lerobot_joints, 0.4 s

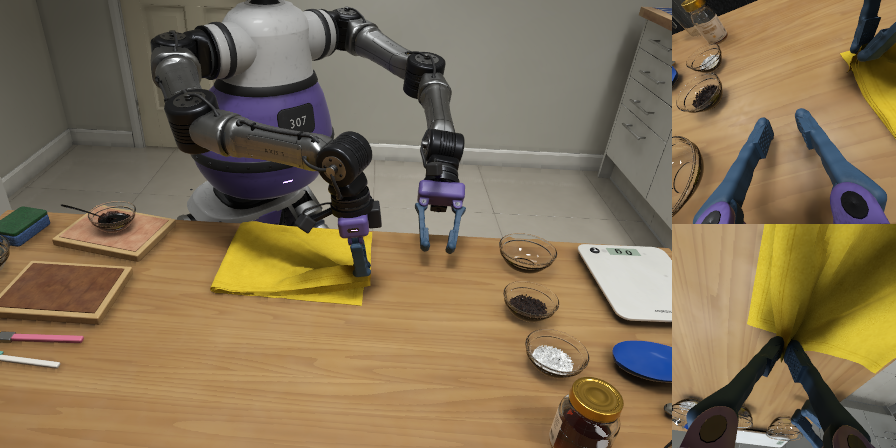R joints 84 24 -78 45 84 -84 -27, 689 -259 794, 12 13 -99, -73 68 0, 3. L joints 82 -1 -95 43 -84 26 -11, 729 -99 797, 54 -62 -57, -75 -66 -1, 30. Torso joints 82. Camera 1231 -802 1356, -64 56 -53, 65 76 2
{"right_j1.pos": 83.6, "right_j2.pos": 24.0, "right_j3.pos": -77.6, "right_j4.pos": 44.9, "right_j5.pos": 83.6, "right_j6.pos": -83.9, "right_j7.pos": -27.2, "right_grip.pos": 3, "left_j1.pos": 81.6, "left_j2.pos": -0.9, "left_j3.pos": -94.8, "left_j4.pos": 42.8, "left_j5.pos": -83.8, "left_j6.pos": 26.0, "left_j7.pos": -10.7, "left_grip.pos": 30, "t1.pos": 82.4}

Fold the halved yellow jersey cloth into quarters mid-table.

{"right_j1.pos": 84.5, "right_j2.pos": 24.6, "right_j3.pos": -77.2, "right_j4.pos": 46.4, "right_j5.pos": 83.6, "right_j6.pos": -85.4, "right_j7.pos": -26.2, "right_grip.pos": 0, "left_j1.pos": 81.6, "left_j2.pos": -0.9, "left_j3.pos": -94.8, "left_j4.pos": 42.8, "left_j5.pos": -83.8, "left_j6.pos": 26.0, "left_j7.pos": -10.7, "left_grip.pos": 30, "t1.pos": 82.4}
